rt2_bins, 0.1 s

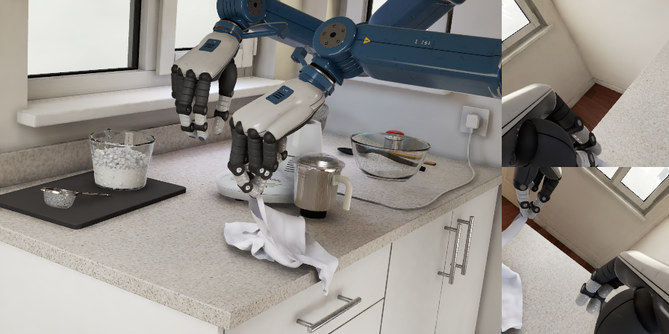R 392 -664 206, 0 0 -100, 100 4 0, 46, tips 21 33 176, 34 100 178, 9 100 178, -14 57 94, -30 56 85. L 575 -419 173, -7 -12 -99, -92 40 2, 0, tips 21 -59 177, 34 -69 178, 9 -70 178, -14 -61 79, -31 -60 72. Camera 1674 309 532, -81 -54 -24, -57 82 8

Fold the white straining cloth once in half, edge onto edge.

0 128 131 118 128 128 128 170 128 128 128 128 128 128 128 128 128 128 128 128 128 128 128 136 127 116 130 126 124 255 128 128 128 128 128 128 128 128 128 128 128 128 128 128 128
